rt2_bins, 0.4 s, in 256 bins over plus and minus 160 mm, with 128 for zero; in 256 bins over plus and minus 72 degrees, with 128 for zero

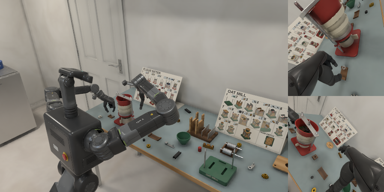R 489 -25 272, -2 1 -100, 91 42 -1, 96, tips 13 -27 114, 21 122 114, 4 122 115, -13 123 111, -29 119 91. L 502 384 57, 0 -1 -100, -71 70 -1, 15, tips 15 -26 124, 15 -68 125, 7 -43 74, -10 -40 66, -22 -40 59. Base. Camera -407 -965 991, 61 64 -46, 70 -71 -6

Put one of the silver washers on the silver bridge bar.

0 128 128 128 128 128 128 0 128 128 128 128 128 128 128 128 128 128 128 128 128 128 128 129 123 127 128 128 157 216 128 128 128 128 128 128 128 128 128 128 128 128 128 128 128 128 128 128
